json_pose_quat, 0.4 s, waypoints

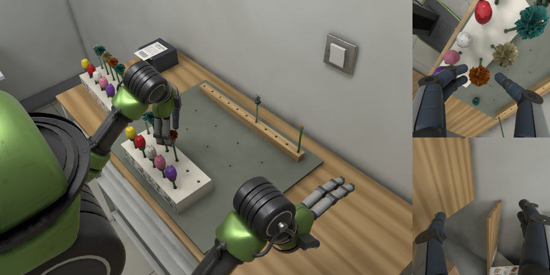R 521 -258 234, 88 -6 -47, 47 5 88, 126, tips 0 -75 146, 12 74 147, -12 74 147. L 451 206 179, 0 0 -100, 82 58 0, 48, tips 0 33 145, 12 -32 146, -12 -32 146. Base. Camera 103 -487 909, 39 59 -70, 78 -62 -8
{"right": {"position": [0.521, -0.258, 0.234], "rotation": [0.392, 0.603, 0.608, 0.337], "gripper": 0.126, "thumb": [0.000, -0.075, 0.146], "index": [0.012, 0.074, 0.147], "middle": [-0.012, 0.074, 0.147]}, "left": {"position": [0.451, 0.206, 0.179], "rotation": [0.001, -0.459, -0.888, 0.000], "gripper": 0.048, "thumb": [0.000, 0.033, 0.145], "index": [0.012, -0.032, 0.146], "middle": [-0.012, -0.032, 0.146]}, "base": [0.000, 0.000, 0.000]}

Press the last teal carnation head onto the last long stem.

{"left": {"position": [0.470, 0.179, 0.225], "index": [0.012, -0.033, 0.146]}}
